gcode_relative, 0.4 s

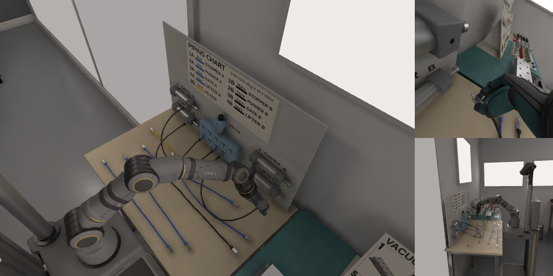R 587 -265 96, 29 14 -95, -4 -99 -16, 8, tips 13 29 104, 19 50 105, 3 50 104. Base. Camera 106 -515 1058, 43 49 -75, 76 -65 1

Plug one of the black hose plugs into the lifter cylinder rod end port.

G91 G1 X22.0 Y2.2 Z-7.1 A-0.3 B0.0 C1.8 S0.0
